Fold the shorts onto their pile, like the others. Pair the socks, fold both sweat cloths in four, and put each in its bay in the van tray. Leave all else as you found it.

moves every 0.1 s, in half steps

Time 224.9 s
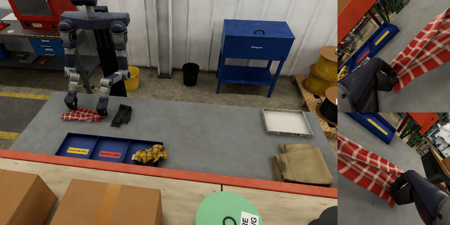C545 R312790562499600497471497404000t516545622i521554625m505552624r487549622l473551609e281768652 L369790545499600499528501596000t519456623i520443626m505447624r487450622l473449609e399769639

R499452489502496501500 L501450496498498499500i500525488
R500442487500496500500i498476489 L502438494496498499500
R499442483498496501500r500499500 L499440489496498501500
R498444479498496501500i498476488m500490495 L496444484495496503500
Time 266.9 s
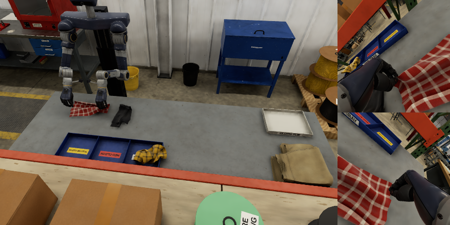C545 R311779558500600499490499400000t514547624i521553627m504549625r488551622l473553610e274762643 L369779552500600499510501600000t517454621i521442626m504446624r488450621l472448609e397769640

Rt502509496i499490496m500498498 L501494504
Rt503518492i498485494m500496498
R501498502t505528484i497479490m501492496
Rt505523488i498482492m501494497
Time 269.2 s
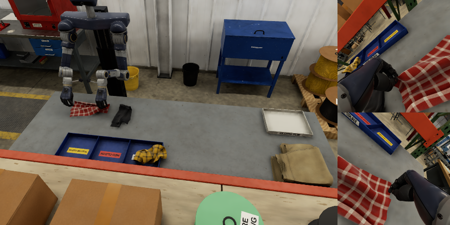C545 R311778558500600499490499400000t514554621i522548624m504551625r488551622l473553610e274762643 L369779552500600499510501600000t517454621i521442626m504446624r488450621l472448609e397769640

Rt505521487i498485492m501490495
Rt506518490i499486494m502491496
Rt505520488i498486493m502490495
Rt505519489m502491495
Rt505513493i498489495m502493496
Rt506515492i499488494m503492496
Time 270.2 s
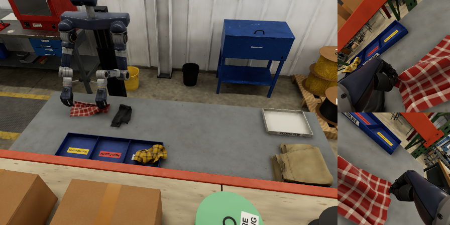C545 R311778558500600499490499400000t513556619i522547624m503551625r488551622l473553610e274762643 L369779552500600499510501600000t517454621i521442626m504446624r488450621l472448609e397769640

Rt506523485m502489494
Rt506521488i498485493m502490495
Rt506520488
Ri498485493
R499500502t505513493i499489494m502492496
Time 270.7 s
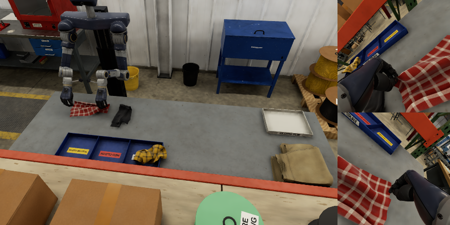C545 R311778558500600499490499400000t513556620i521548625m502551625r488551622l473553610e274762643 L369779552500600499510501600000t517454621i521442626m504446624r488450621l472448609e397769640

R501502498500496500500t504505497i499494497m502496497r500503500l500503500
R502506492500494500500t503493502i500501500m502499499
R503510488498492499500t502476505i500512501m502512501r499509500l499509500
R506512487498490499500t502483505i500508501m501504500r500503500l500503500
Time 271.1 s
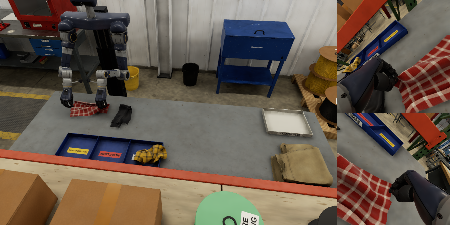C545 R312780556500600499496499400000t513554618i521548623m503554625r487557622l472559610e274762643 L369779552500600499510501600000t517454621i521442626m504446624r488450621l472448609e397769640

R506514487500490500500t502475506i500515502m500511501r500509500l501507500
R506516487500490500500t502467506i501523503m500513500r500515500l500514500
R508516488500490500500t502466506i501521503m499519501r500515500l500513500
R508516488498492499500t503469506i500520503m501515501r500511500l500510500
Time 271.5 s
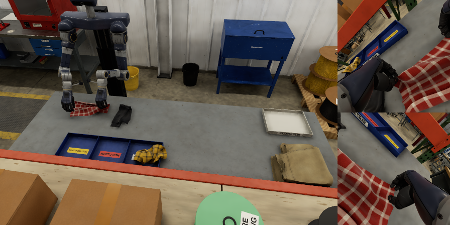C545 R313784552500600499503499400028t515525624i522568625m503569625r487571622l473572610e274761641 L369779552500600499510501600000t517454621i521442626m504446624r488450621l472448609e397769640

R507516490498492499500i499509500l500506499
R506518493500492500500
R506516495500494500500r500501500
R504514499l500501500
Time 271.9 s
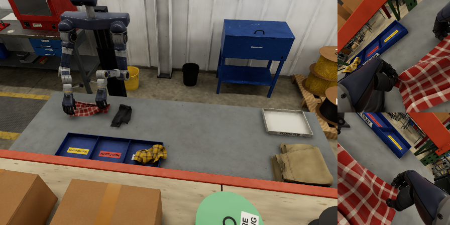C545 R314787550500600499508499400040t515519624i521574625m504574625r487574622l473576609e274761641 L369779552500600499510501600000t517454621i521442626m504446624r488450621l472448609e397769640

R502512501500498500500
R502508501e494498498
R499504502
hold
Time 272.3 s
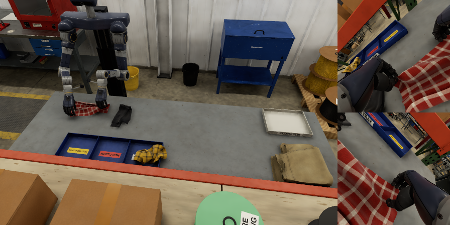C545 R314790550500600499509499400040t515519624i521574625m504574625r487575622l473577609e273761641 L369779552500600499510501600000t517454621i521442626m504446624r488450621l472448609e397769640

hold
hold
R499502502
R499506504
R497508503
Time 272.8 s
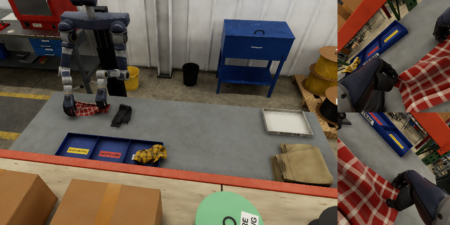C545 R314791551500600499509499400040t515519624i521574625m504574625r487575622l473577609e273762642 L369779552500600499510501600000t517454621i521442626m504446624r488450621l472448609e397769640

R499508502
R499508502
R499510502
hold
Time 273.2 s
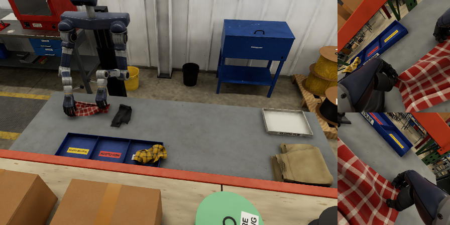C545 R314791551500600499509499400041t515519624i521574625m504574625r487575622l473577609e273762642 L369778552500600499510501600000t517454621i521442626m504446624r488450621l472448609e397769640

Rt500501500
R499508502t500504500i500499500m500499500r500494500l500494500
Rt501514498i500494499m500496499
R499506502t502523494i500489498m500494498
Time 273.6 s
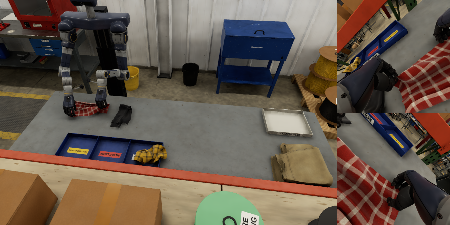C545 R314791551500600499509499400036t515522624i521573625m504573625r487570622l473572609e273762642 L369779552500600499510501600000t517454621i521442626m504446624r488450621l472448609e397769639

Rt502524493i500488497m500493498r500498500l500498500
Rt502520493i499488497m500492498r500497500l500497500
R501502504t501508498i500494499m500495500r500496500l500496500
R501502504t499498502i500499501r500495500l500495500
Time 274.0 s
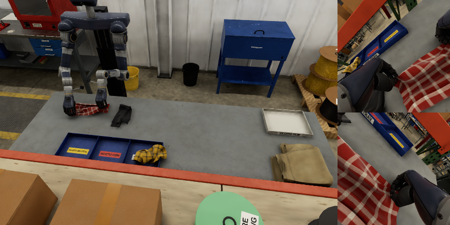C545 R314792551500600499509499400002t517545618i521561623m504563623r487566622l473568609e274762643 L369779552500600499510501600000t517454621i521442626m504446624r488450621l472448609e397769639

R501504502t499494504i500500502m500500502r500496500l500495500
R501506502t499492504i500501501m500499501r500496500l500496500
Rt499493503i500502501r500496500l500497500
R501508502t499495502i500502501m500500501r500496500l500497500
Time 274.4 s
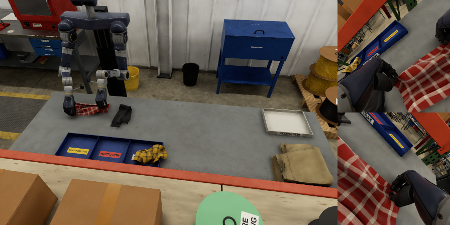C545 R314792550500600498509498400007t516539622i521560623m504562624r487561622l472563609e274762643 L369779552500600499510501600000t517454621i521442626m504446624r488450621l472448609e397769640

Rt499495502i500503502
Rt499494502r500499500l500499500
R499510504t500492502i500505501m500503501r500504500l500503500
R499510504t500490502i501506501m500504501r500507500l500507500
R499508504i501507501m500505501r500508500l500507500
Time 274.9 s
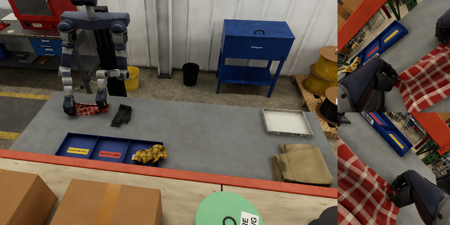C545 R314792550500600498509498400013t515535623i521562624m504564624r487564622l472566609e274762643 L369779552500600499510501600000t517454621i521442626m504446624r488450621l472448609e397769639

Rt499489502i501506501m500505501r500505500
R501508504t499489502i500505501m500504501
Rt500498501i500501501m500501501r500494500l500495500
Rt501506500i500497500m500498500
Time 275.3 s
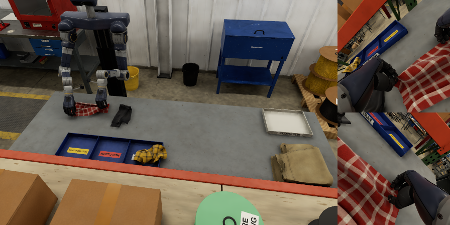C545 R314791550500600498509498400021t515530624i521566625m504567625r487564622l472566609e274762643 L369779552500600499510501600000t517454621i521442626m504446624r488450621l472448609e397769639

R499508504t501513497i500493498m500496499l500495500
Rt502517494i499491497m500495498
Rt502519492i499489497m500494498r500499500l500498500
Rt502513495
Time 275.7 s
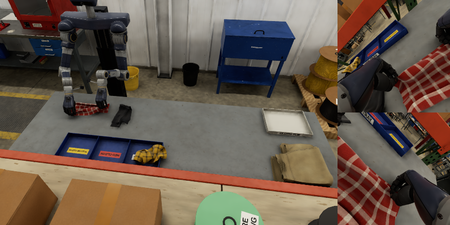C545 R314792550500600498509498400000t516546619i520559623m504560623r487561622l472562609e274762643 L369779552500600499510501600000t517454621i521442626m504446624r488450621l472448609e397769639

R501504504t501508497r500499500
R501506504t501506498m500498500r500498500l500499500
Rt501503500i500495499m500499501r500497500l500498500
Rt500499501i500497499m500501501
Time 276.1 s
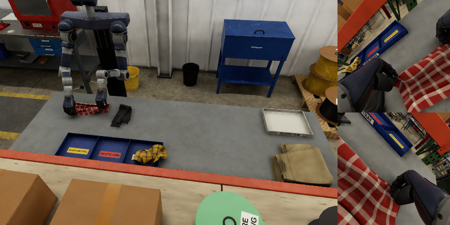C545 R314792550500600498509498400000t516547620i520559624m504558623r487558622l472561609e274762643 L369778552500600499510501600000t517454621i521442626m504446624r488450621l472448609e397769639

R501508502t501505498i500494498m500499500r500498500l500498500
Rt501505498l500498500
Rt502513494i500491497m500496499r500499500
Rt503519490i500488496m500495499
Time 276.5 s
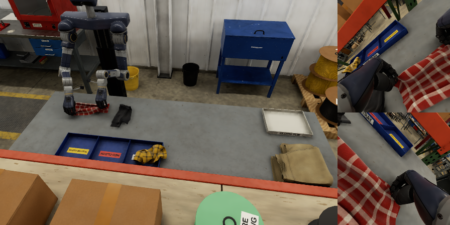C545 R314792550500600498509498400000t515549619i521556623m504556623r487557622l472559609e274762643 L369779552500600499510501600000t517454621i521442626m504446624r488450621l472448609e397769639

R501508504t505524486i499485494m500494498
R501508504t505524485i499484493m501494497r500499500l500499500
Rt505523486i499483493m501494498r500498500l500498500
Ri499482493m501493498
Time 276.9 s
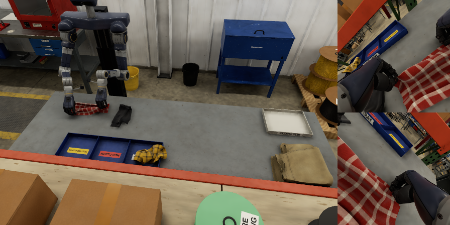C545 R314792550500600498509498400000t515553618i524554623m504555623r487555622l472557609e274762643 L369779552500600499510501600000t517454621i521442626m504446624r488450621l472448609e397769639

Rt505522486m500493497r500498500
Rt505521486m500492497r500498500l500498500
R499498502500500500500t500488507i497504503m500501503r500496500l500497500
Rt500489507i497503503m500499502r500494500l500495500
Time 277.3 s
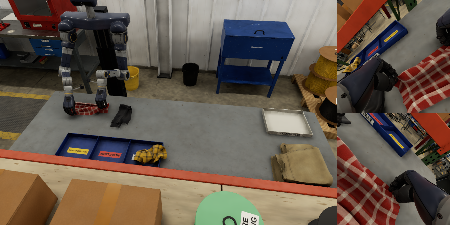C545 R314792550500600498509498400000t514552620i523554624m504555625r487552622l472554609e274762643 L369779552500600499510501600000t517454621i521442626m504446624r488450621l472448609e397769639

Rt500491506i497500502m500498502r500494500l500495500
R499504502t501496503i499496500m500496500l500495500
Ri499494500m500495500
Rt502497502i499493498m500494499
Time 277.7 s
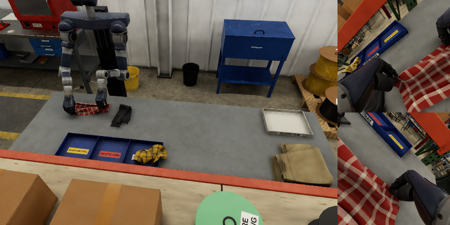C545 R314791550500600497509497400000t513550623i522553626m503552626r487547622l472549609e274762643 L369778552500600499510501600000t517454621i521442626m504446624r488450621l472448609e397769639

Rt502499501i499494498m501497499
Rt504514494i498487495m501494497
R501508504t506528483i497479490m501490494
R501508502t508535477i497475487m501487493
Rt508533478m502487493
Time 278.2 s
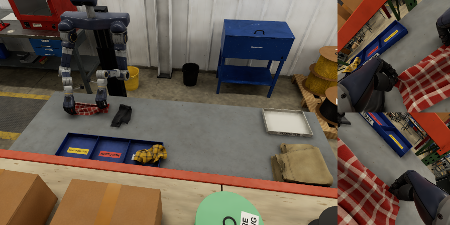C545 R314791550500600497509497400000t513553622i522550625m502552625r487547622l472549609e274762643 L369779552500600499510501600000t517454621i521442626m504446624r488450621l472448609e397769639

R499508504
Rt508527481i497480489
R499508504
hold
Rm503491495
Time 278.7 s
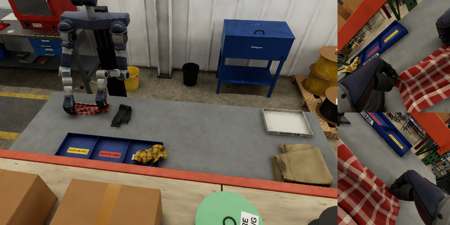C545 R314792550500600497509497400000t513557619i522548624m502548624r487547622l472549609e274762643 L369778552500600499510501600000t517454621i521442626m504446624r488450621l472448609e397769639

Rt507526482
R501510504t507526482
hold
R501508504
hold
Rm501490495
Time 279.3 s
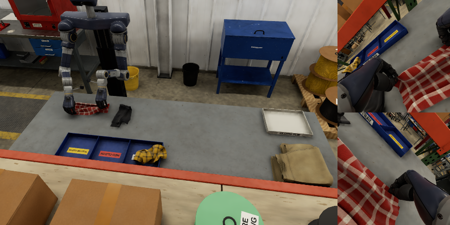C545 R314792550500600497509497400000t514558619i522548624m504548624r487547622l472549609e274762643 L369779552500600499510501600000t517454621i521442626m504446624r488450621l472448609e397769639

R501510504
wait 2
R501506504
R500500506502502501500
R500494506502504501500
R500488506502506501500
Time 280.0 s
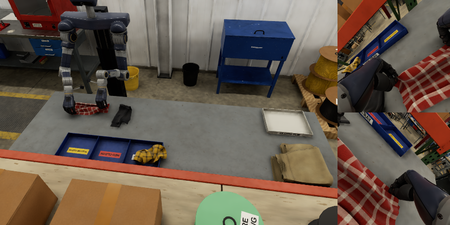C545 R314791551500600498507498400000t514558619i522548624m504549625r487547622l472549609e274762643 L369779552500600500510500600000t517454621i521442626m504446624r488450621l472448609e397769639

R498482506500506500500
R498482506500506500500
R498482506500506500500
R496484505500506500500
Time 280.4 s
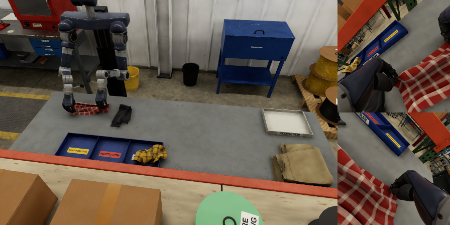C545 R314788552500600499502499400000t514558619i522548624m504549625r487547622l472549609e274762642 L369778552500600499510501600000t517454621i521442626m504446624r488450621l472448609e397769640

R496484507500504500500
R498486508500504500500
R498488508500506500500
R498488508t503509495i498489496m500495497r500504500l500504500
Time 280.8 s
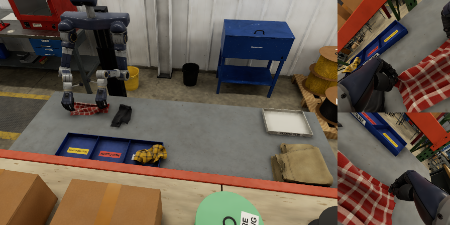C545 R313785553500600499498499400000t514558619i522548624m504549625r487547622l472549609e274762642 L369779552500600499510501600000t517454621i521442626m504446624r488450621l472448609e397769640

R498490508500502500500
R498494506500502500500t503506497i497491496m500496498
R499498504t502500500i496494497m501499499
Rt502501499i497493497m501499499
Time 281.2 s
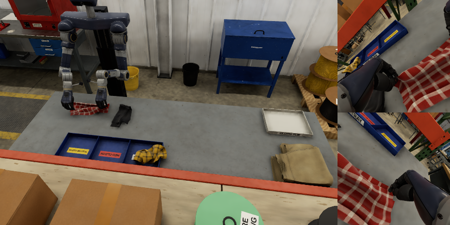C545 R312784553500600499497499400000t514556620i522550625m503548624r487551622l472552609e274762642 L369779552500600499510501600000t517454621i521442626m504446624r488450621l472448609e397769640

Rt503507496i498489495m501496498
Rt504515491i498484493m501494496
Rt505517490i498483492m501493496
hold
Rt505515492i499485493m502494497
Rt505514492
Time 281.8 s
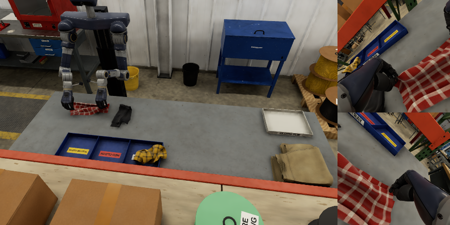C545 R312784554500600499497499400000t513557619i521549625m503549624r487551622l472553609e274762642 L369779552500600499510501600000t517454621i521442626m504446624r488450621l472448609e397769640

hold
Rt504515492
Rt504516491i498485493
Rt504515491
Rt504513493i498486494
hold
Rt504512493m501494497
Rt504510494i498487494m501495497
Rt503510494
Rt504513493i498486494m501494497
Rt505519489i498483492m501493496
Rt505518489
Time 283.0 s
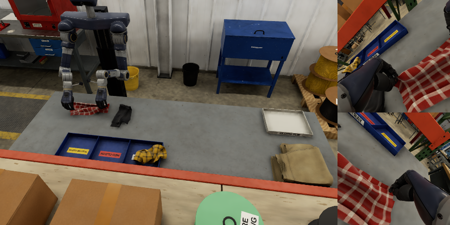C545 R312784554500600499497499400000t514557619i522550625m504549625r487551622l472553609e274762642 L369779552500600499510501600000t517454621i521442626m504446624r488450621l472448609e397769640

Rt504513493i498485493m501494497
hold
Rt503514492
Rt503513493i495489495
Rt502513492
Rt502513493
Rt502512493m500495497
hold
Rt503511494i496489495
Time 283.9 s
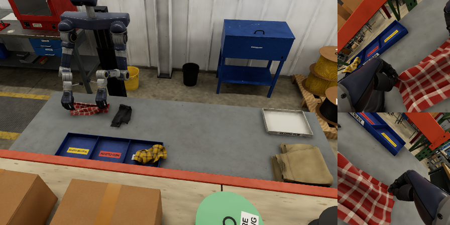C545 R312784554500600499497499400000t515557619i523548625m504548624r487551622l472553609e274762642 L369779552500600499510501600000t517454621i521442626m504446624r488450621l472448609e397769640

hold
Rt503510495
hold
Rm501496498
Rt503509495i496490495
hold
Rt503511493i497488494
Rt505515491i498485493m501494496
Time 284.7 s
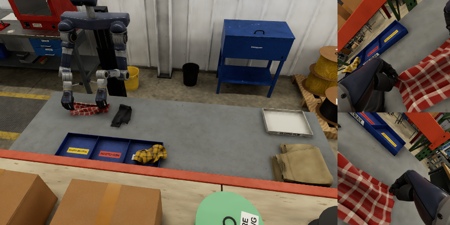C545 R312784554500600499497499400000t514557619i521549625m504549625r487551622l472553609e274762642 L369779552500600499510501600000t517454621i521442626m504446624r488450621l472448609e397769640

Rt505518489i498483492m501493496
R501498502504500501500t504515491i497486493m501495497r500501500l500501500
R501500502510498501500t502499499i497499498m500504499r500507500l499507501
R504502501513496500500t501485504i498505500m500507501l500507500
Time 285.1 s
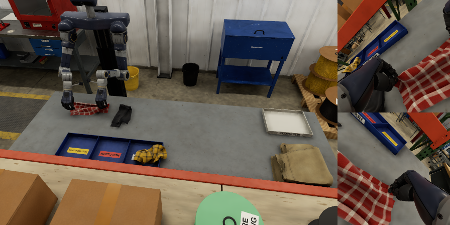C545 R312784554500600503498502400000t515558618i523547624m504549624r487553622l472555609e274761640 L369779552500600499510501600000t517454621i521442626m504446624r488450621l472448609e397769640

R504504499515494500500t500469506i499518502m500517502r500515500l500514500
R504504499515496500500t501462507i500525503m499521503r501515500l501518500
R504508501513498500500i500523502m499520502
R504510501508498500500t501463509i500523504r500509500l500509500
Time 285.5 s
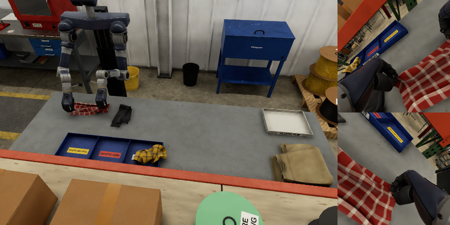C545 R313785554500599512501512401000t513552617i522552622m503559624r488568622l472571610e274758635 L369779552500600499510501600000t517454621i521442626m504446624r488450621l472448609e397769640

R501512502504498499500i499512501m501509501
R501512502
R499510502502500501500m501503500
R501506502
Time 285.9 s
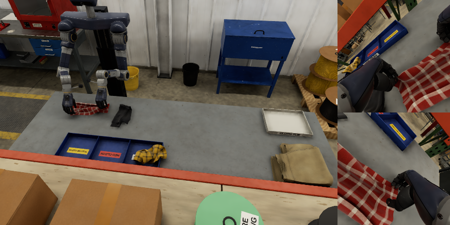C545 R314788554499599516502516401040t515519624i521574626m504574626r487574622l472577610e274758635 L369779552500600499510501600000t517454621i521442626m504446624r488450621l472448609e397769640

hold
hold
hold
R499500502
R499504502
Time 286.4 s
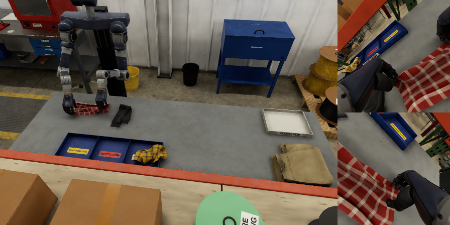C545 R314789554499599516502516401040t515519624i521574626m504574625r487574622l472577610e275758635 L369779552500600499510501600000t517454621i521442626m504446624r488450621l472448609e397769640

R499506502
R499508502
R499506502
R501504502
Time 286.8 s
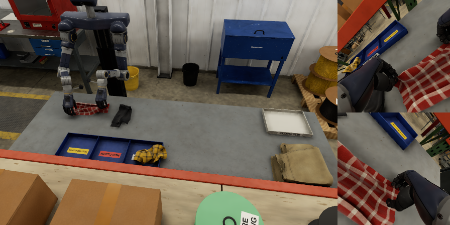C545 R314790554499599516502516401040t515519624i521574626m504574625r487574622l472577610e275759636 L369779552500600499510501600000t517454621i521442626m504446624r488450621l472448609e397769640

R501504504
hold
R500504500
R500504494i500500499
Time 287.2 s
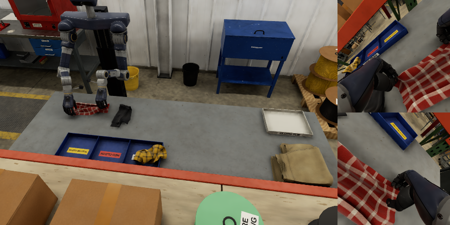C545 R314790553499599516502516401040t515519624i521573625m504574625r487574622l472577610e275759636 L369779552500600499510501600000t517454621i521442626m504446624r488450621l472448609e397769640

R498504491
R499502489i500503500
R500502487m500501501
R500502487i500504501
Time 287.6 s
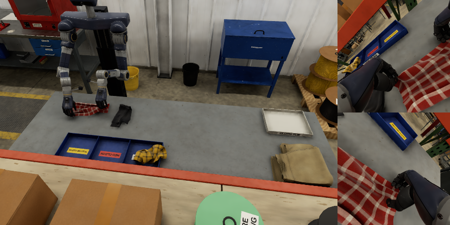C545 R313791551499599516502516401039t515519624i521573625m504573625r487574622l472577610e275757634 L369779552500600499510501600000t517454621i521442626m504446624r488450621l472448609e397769640

R499504489
R499504489m500502501
R499504489
R500504487i501504501m500503501
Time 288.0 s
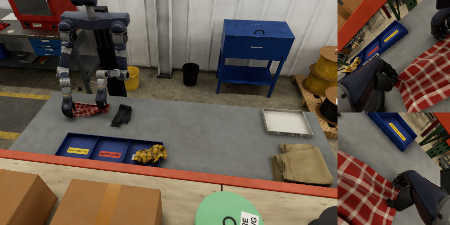C545 R313790548499599516502516401039t515519624i521573625m504573625r487574622l472577610e275756632 L369779552500600499510501600000t517454621i521442626m504446624r488450621l472448609e397769640

R500504487
R499504489i501504501
R498504493
R499506498i500504501
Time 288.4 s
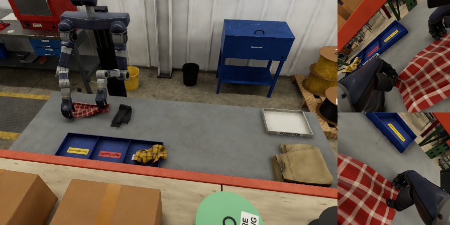C545 R313790545499599515502515401040t515519624i522574625m504574625r487574622l472577610e276755630 L369779552500600499510501600000t517454621i521442626m504446624r488450621l472448609e397769640

hold
hold
hold
R499508504494500500500i500505500
R501510504485500500500
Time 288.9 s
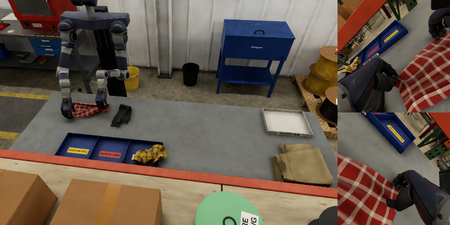C545 R313791545499599511502511401040t515519624i521574625m504574625r487574622l472577610e275755631 L369779552500600499510501600000t517454621i521442626m504446624r488450621l472448609e397769640

R500510506482500499500
R500508508481500501500m499502500
R500508506487500500500i500502501
hold
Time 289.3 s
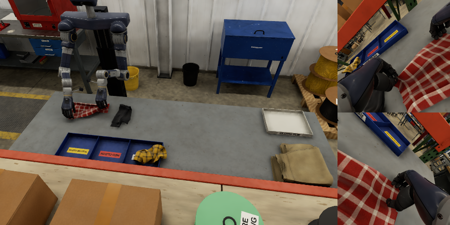C545 R313791545500600499502499400043t515519624i521577626m503576625r487574622l472577610e275760638 L369778552500600499510501600000t517454621i521442626m504446624r488450621l472448609e397769639

Ri500502500
R499506502t500506499i500497499m501498499r500496500l500496500
Rt501515497i500493498m501496499
R499508504t502524494i500487498m501493499
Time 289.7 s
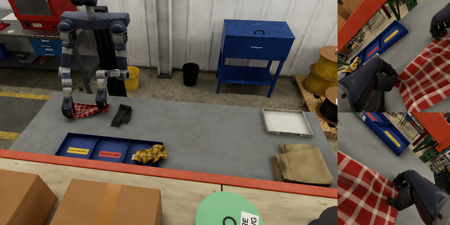C545 R313792545500600499502499400035t515524623i521574625m504574625r487572622l472574610e275760638 L369779552500600499510501600000t517454621i521442626m504446624r488450621l472448609e397769639

Rt502526492i500486497m500492498r500498500l500498500
Rt501515495i500490498m500493499r500497500l500497500
Rt500502501i500496500m500496500r500495500l500495500
R501504504t499492505i500501502m500499502r500494500l500494500
